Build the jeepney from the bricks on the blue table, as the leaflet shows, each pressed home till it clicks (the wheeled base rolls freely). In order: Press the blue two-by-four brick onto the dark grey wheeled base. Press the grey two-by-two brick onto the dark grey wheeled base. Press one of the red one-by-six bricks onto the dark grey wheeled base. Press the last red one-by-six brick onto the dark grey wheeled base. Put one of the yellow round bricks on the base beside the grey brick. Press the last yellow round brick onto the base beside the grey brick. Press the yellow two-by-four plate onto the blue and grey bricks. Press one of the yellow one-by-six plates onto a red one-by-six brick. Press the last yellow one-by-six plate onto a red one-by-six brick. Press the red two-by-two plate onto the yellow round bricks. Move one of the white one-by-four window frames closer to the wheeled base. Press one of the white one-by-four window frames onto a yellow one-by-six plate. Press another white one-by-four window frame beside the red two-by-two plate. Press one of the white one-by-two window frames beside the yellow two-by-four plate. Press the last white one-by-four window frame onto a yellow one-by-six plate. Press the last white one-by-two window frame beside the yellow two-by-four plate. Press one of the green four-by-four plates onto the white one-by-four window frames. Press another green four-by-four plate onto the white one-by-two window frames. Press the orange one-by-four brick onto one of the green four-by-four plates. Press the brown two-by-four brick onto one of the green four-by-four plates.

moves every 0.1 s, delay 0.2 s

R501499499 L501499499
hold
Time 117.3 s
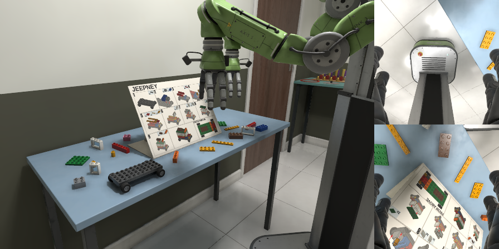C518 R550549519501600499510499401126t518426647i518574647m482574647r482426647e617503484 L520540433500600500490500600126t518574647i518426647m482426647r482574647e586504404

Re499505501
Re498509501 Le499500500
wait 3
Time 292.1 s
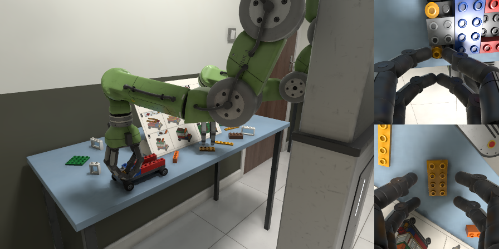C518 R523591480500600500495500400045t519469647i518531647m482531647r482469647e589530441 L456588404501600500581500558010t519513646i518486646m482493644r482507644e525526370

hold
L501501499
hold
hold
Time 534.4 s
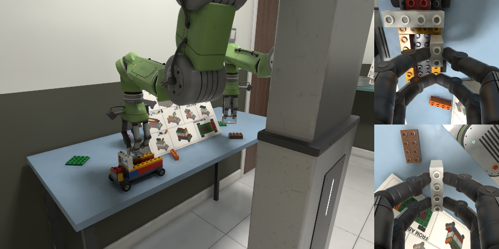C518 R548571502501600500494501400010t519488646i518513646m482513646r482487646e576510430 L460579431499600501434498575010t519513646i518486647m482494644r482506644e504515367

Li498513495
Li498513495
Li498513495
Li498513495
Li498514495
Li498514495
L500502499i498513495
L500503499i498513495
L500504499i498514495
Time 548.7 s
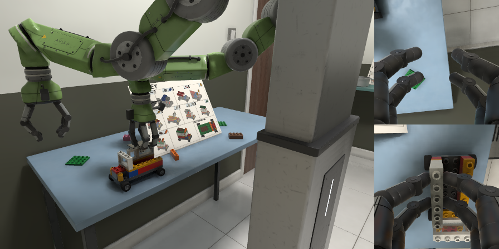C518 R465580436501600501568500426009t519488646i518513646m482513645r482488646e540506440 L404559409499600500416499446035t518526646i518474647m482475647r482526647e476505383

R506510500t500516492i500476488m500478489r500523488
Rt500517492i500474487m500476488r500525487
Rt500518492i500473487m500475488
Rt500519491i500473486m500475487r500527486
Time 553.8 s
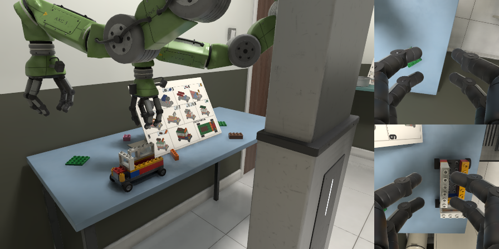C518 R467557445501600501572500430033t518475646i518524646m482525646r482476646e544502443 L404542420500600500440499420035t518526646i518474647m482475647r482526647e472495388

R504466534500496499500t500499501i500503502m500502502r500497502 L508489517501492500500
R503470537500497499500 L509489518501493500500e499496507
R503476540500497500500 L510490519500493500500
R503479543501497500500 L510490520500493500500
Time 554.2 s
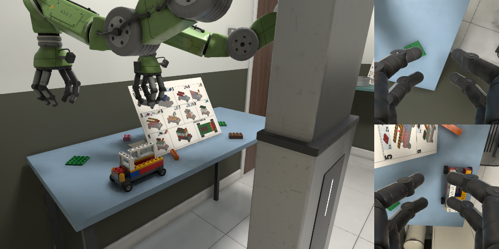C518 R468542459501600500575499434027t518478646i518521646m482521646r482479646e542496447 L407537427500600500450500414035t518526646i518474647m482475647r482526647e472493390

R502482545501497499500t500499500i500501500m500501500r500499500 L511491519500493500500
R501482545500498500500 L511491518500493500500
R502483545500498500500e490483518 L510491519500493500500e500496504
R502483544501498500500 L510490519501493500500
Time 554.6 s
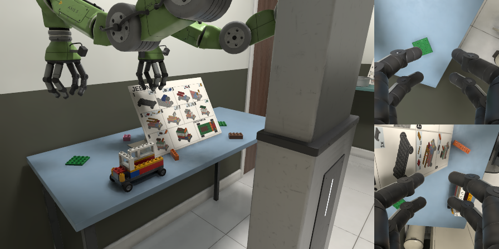C518 R469533477501600500578499438030t518477646i518523647m482523647r482477647e538492454 L411533436499600499459499409035t518526646i518474647m482475647r482526647e472490393

R502484541501497500500 L510490519500493500500
R502487535 L510491519500493499500
R502489526 L510490519500493500500
R502493517501499500500 L510491518501493500500
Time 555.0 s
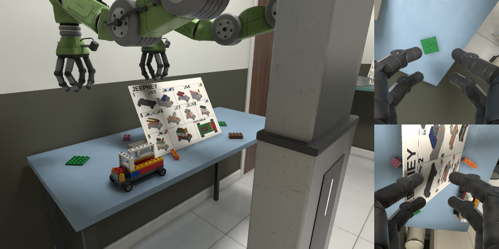C518 R469527495501600499580499440031t518477646i518523647m482523647r482477647e534486462 L414530444499600499469499405035t518526646i518474647m482475647r482526647e472487397

R502496507 L510492516501493500500
L509492514500494500500
L507493511500496500500
L504496507500497500500
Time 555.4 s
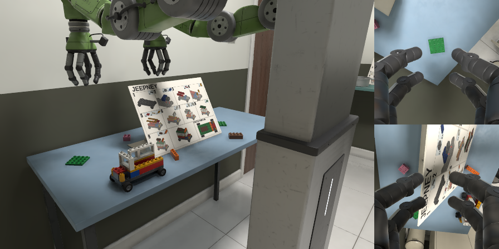C518 R470524502501600500581499441031t518477646i518523647m482523647r482477647e533484464 L418527451500600500479499402035t518526646i518474647m482475647r482526647e473483400

L503499503
hold
L501499499
hold
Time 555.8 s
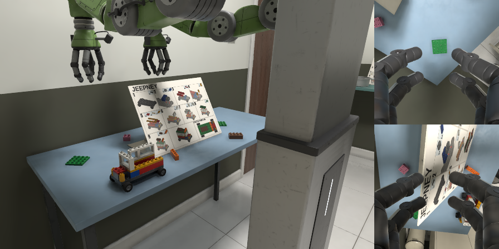C518 R470524502501600500581499441031t518477646i518523647m482523647r482477647e533485464 L419525454500600499482499402035t518526646i518474647m482475647r482526647e472482401

hold
hold
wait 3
B501498500
B506490500
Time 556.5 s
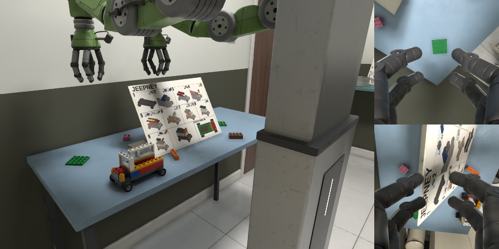C518 R470524501501600500581499441031t518477646i518523647m482523647r482477647e533485464 L419525454500600499482499402035t518526646i518474647m482475647r482526647e472482401

B512480500
L502500503500500500500 B519469500
R503502507499500501500 B524460499
B529453499
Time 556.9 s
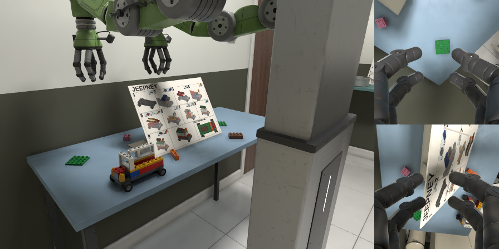C518 R471524508502600501581499441031t518477646i518523647m482523647r482477647e535485473 L421525461500600500482500402035t518526646i518474647m482475647r482526647e475482410

B532447500
B534444500
B534444500
B533445499
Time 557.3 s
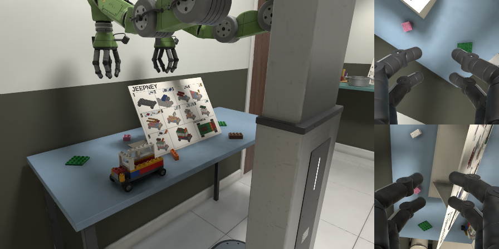C518 R479525535501600500581499441031t518477646i518523647m482523647r482477647e542485497 L428525488500600499482499402035t518526646i518474647m482475647r482526647e481482434

B531448500
B528453500
B524461500
L500499497 B518469499
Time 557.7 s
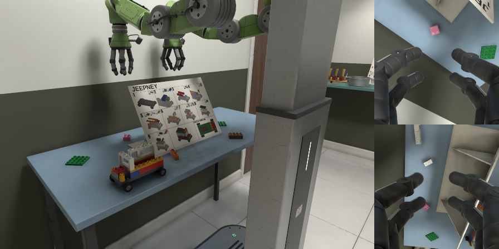C518 R486525560501600500581499441031t518477646i518523647m482523647r482477647e549485521 L436525512500600499482499402035t518526646i518474647m482475647r482526647e488482458

B512479499
B506490500
hold
hold
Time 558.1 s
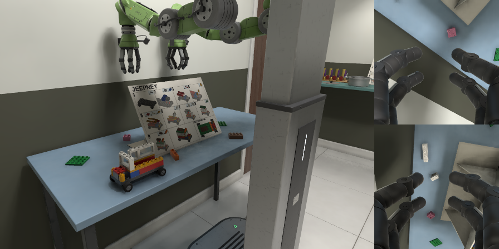C518 R489525571501600500581499441031t518477646i518523647m482523647r482477647e553485532 L439525524500600499482499402035t518526646i518474647m482475647r482526647e492482469

hold
hold
hold
hold
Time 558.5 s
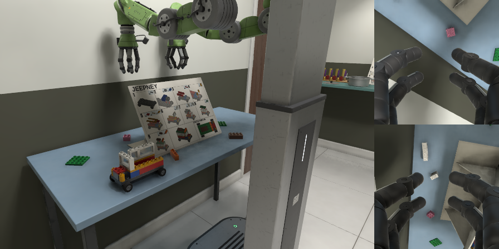C518 R488524569501600500581500441031t518477646i518523647m482523647r482477647e552485532 L438525522500600500482500402035t518526646i518474647m482475647r482526647e491482469

hold
hold
hold
hold
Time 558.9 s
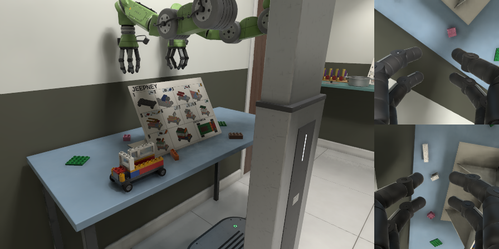C518 R489525570501600500581499441031t518477646i518523647m482523647r482477647e553485532 L439525523500600499482499402035t518526646i518474647m482475647r482526647e491482469

R500505500
R500512502501500501500i500498499m500498499r500502499
R499522503t500501500i500499500m500499500r500501500
R497530502502500502500t501500500r500501500
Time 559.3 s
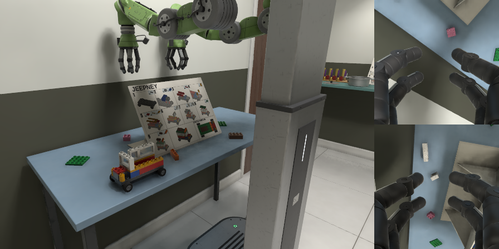C518 R488527570501600501581500441030t518477646i518523647m482523647r482477647e553487532 L438525522500600500482500402035t518526646i518474647m482475647r482526647e491482469

R496537502502500503500t500503499i500495499m500495499r500505499
R495540503503500503500t500501500i500499500m500499500r500501500
R496543503503500503500t500503500i500495499m500495499r500505499
R496543503503500503500t500500501i500501501m500502501r500499501
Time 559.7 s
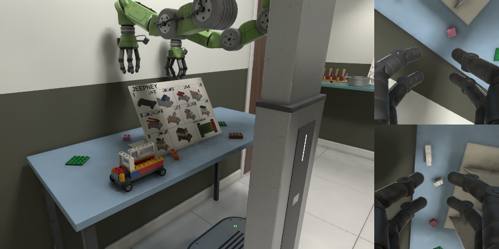C518 R486542572498600503581503441025t518478646i518520646m482520646r482480646e554495532 L438525523500600500482500402035t518526646i518474647m482475647r482526647e491482469

R496544503503500503500
R495542503503500503500
R496538502503500503500m500501500
R497534502i500501500r500499500
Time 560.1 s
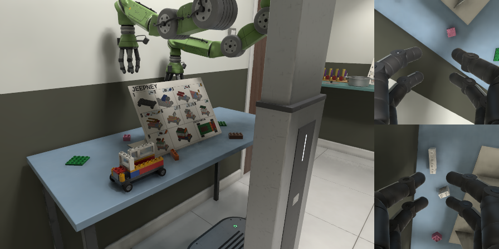C518 R484561573495600506581507441026t519479647i518520647m482521647r482480647e554501531 L438525522500600500482500402035t518526646i518474647m482475647r482526647e491482469

R498528501
R499523501501500502500
R500519501
R500517501
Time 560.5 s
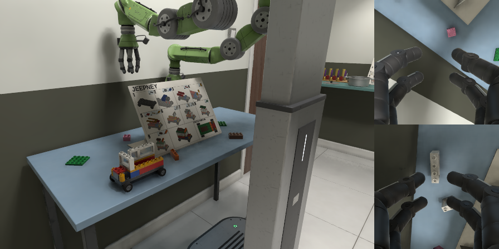C518 R482573574494600508580510441027t519479647i518521647m482521647r482479647e554503531 L438525522500600500482500402035t518526646i518474647m482475647r482526647e491482469

R499516501
R499516500
R500514501
R500512500
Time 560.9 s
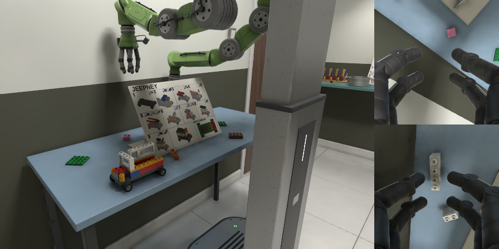C518 R482581575493599508580510441027t519479647i518521647m482521647r482479647e552503532 L438525522500600500482500402035t518526646i518474647m482475647r482526647e491482469

R500508501
R501506500
hold
hold
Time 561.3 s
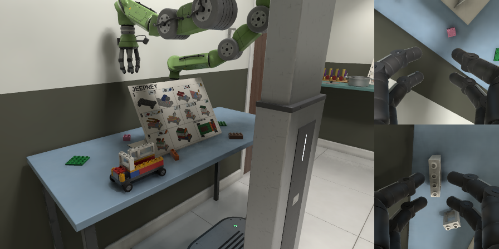C518 R481585575493599508580511441027t519479647i518521647m482521647r482479647e551503533 L438525523500600500482500402035t518526646i518474647m482475647r482526647e491482469

hold
R501500499
R500501500
R500503500
R500504500500499500500
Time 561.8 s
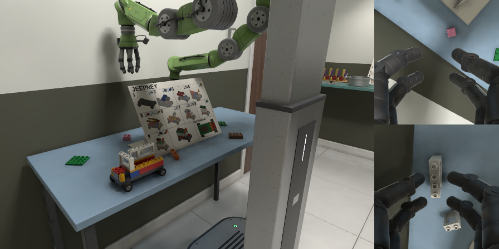C518 R481586575493599508580511441027t519479647i518521647m482521647r482479647e551503533 L438525522500600500482500402035t518526646i518474647m482475647r482526647e491482469

R499505501
R499505502
R500506501
R499506500
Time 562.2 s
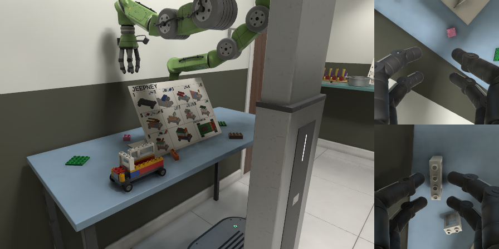C518 R481588576493599508581511442027t519479647i518521647m482521647r482479647e550502534 L438525522500600500482500402035t518526646i518474647m482475647r482526647e491482469

R500505500
R501505500
R501504500501500500500
R501505499
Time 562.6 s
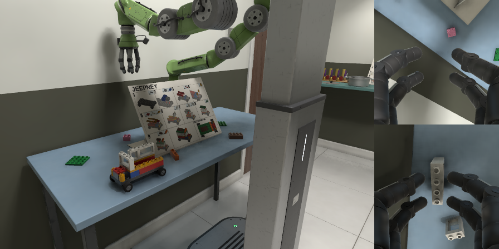C518 R480591576493599508581510442027t519479647i518521647m482521647r482479647e548502535 L438525523500600500482500402035t518526646i518474647m482475647r482526647e491482469

R501505499
R500503500
R501501500
R502501499
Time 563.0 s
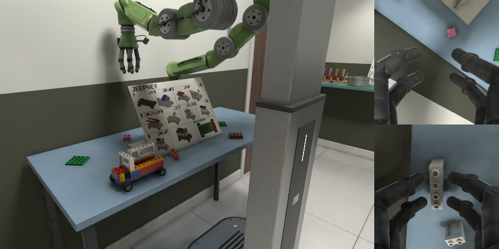C518 R480593576493599508581511442027t519479647i518521647m482521647r482479647e547501535 L438525522500600500482500402035t518526646i518474647m482475647r482526647e491482469

hold
hold
hold
hold
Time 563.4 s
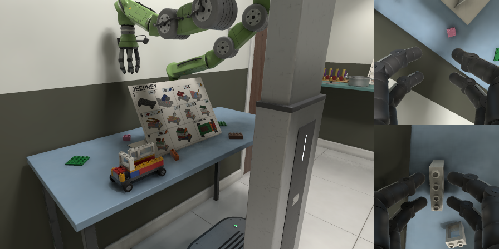C518 R480593576493599509581511442027t519479647i518521647m482521647r482479647e547501535 L438525522500600500482500402035t518526646i518474647m482475647r482526647e491482469

R501498500
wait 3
Rt500503500i500496500m500497500r500504500
Rt500506500i500494500m500495500r500506500
Rm500495500
Rt500506500i500494500m500495500r500506500
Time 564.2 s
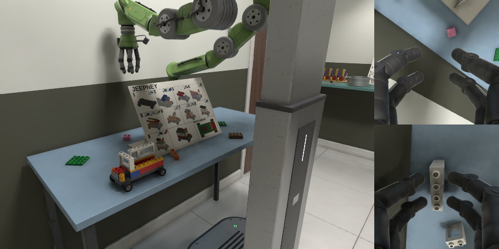C518 R480593576493599509581511442024t519480647i518520647m482520647r482480647e547501535 L438525522500600500482500402035t518526646i518474647m482475647r482526647e491482469

Rt500506500i500494500m500495500r500506500
Rm500495500
Rt500508497i500488495m500489496r500512495
R501499499t500514492i500478488m500479489r500521489
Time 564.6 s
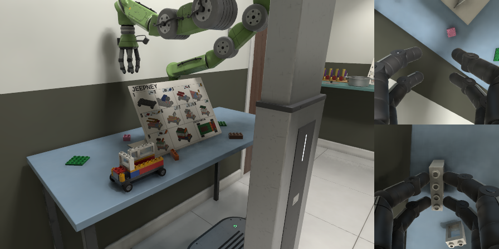C518 R480593576493599509581511442013t519486647i518515648m482515647r482486648e547501535 L438525522500600500482500402035t518526646i518474647m482475647r482526647e491482469

Rt500513493i500480489m500481490r500519490
Rt500510495i500484492m500485493r500514493
Rt500511495i500482492m500484493r500516492
Rt500514494i500478490m500480491r500520490
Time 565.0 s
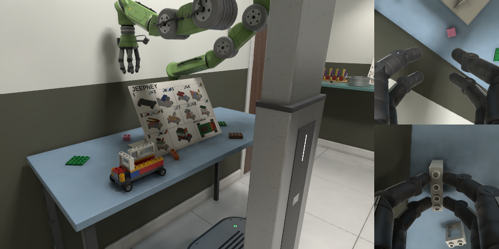C518 R480593576493599509581511442010t519487646i518513646m482514646r482488646e547501535 L438525522500600500482500402035t518526646i518474647m482475647r482526647e491482469

Rt500515493i500477489m500478489r500522489
Ri500476488
Rr500522489
Rm500478489
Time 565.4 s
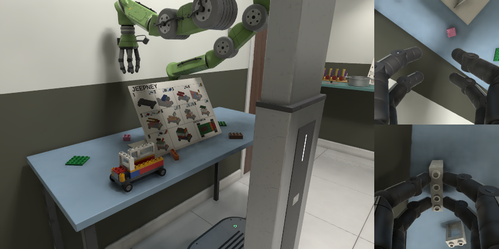C518 R480593576493599509581511442010t519487646i518513646m482513646r482488646e547501535 L438525522500600500482500402035t518526646i518474647m482475647r482526647e491482469

Rt500516492m500477489r500523489
hold
R501498500
R502497500
R502495499i500475487
R502492499
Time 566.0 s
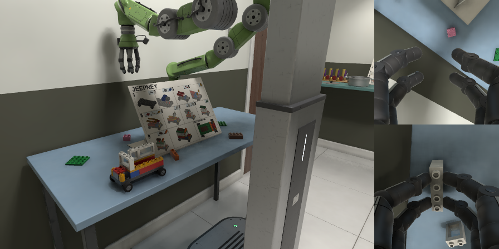C518 R480593576493599509581511442010t519488646i518513646m482513646r482488646e547501535 L438525522500600500482500402035t518526646i518474647m482475647r482526647e491482469

R504481499
R509471500
R514463503
R518461507499501500500
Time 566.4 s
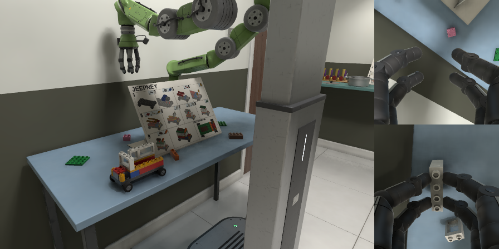C518 R481587576493599509581511442010t519488646i518513646m482513646r482488646e552503533 L438525523500600500482500402035t518526646i518474647m482475647r482526647e491482469

R522462512499502499500
R524466516499502499500 L502500500
R526469519498503499500 L504503503
R527470521498504498500 L508506507m500501500
